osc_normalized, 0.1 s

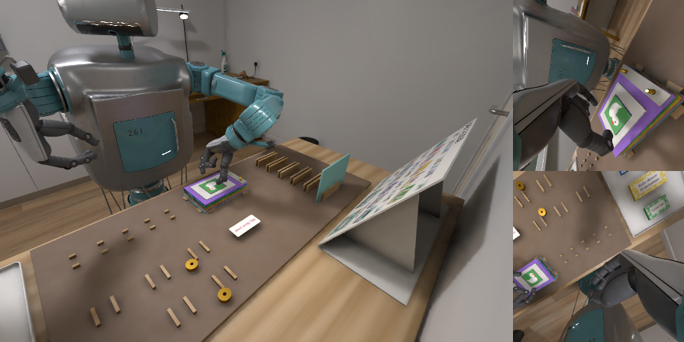R 390 -204 1011, -24 83 -50, 9 -49 -87, 12, tips 15 33 124, 21 61 125, 4 60 126. L 461 32 872, 1 -46 -89, 100 2 0, 37, tips 15 -11 115, 15 -82 116, 6 -45 63. Base. Camera 932 -276 1230, -59 62 -52, 71 70 4

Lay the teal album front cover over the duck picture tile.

[0.000, 0.000, 0.000, 0.000, 0.000, 0.000, 0.75, 0.000, 0.000, 0.000, 0.000, 0.000, 0.000, 0.000, 0.000, 0.000, 0.002, 0.002, 0.042, 0.000, 0.000, 0.000, 0.20, 0.000, 0.000, 0.000, 0.000, -0.008, -0.004, 0.000, 0.001, 0.010, 0.000, 0.000, 0.000]
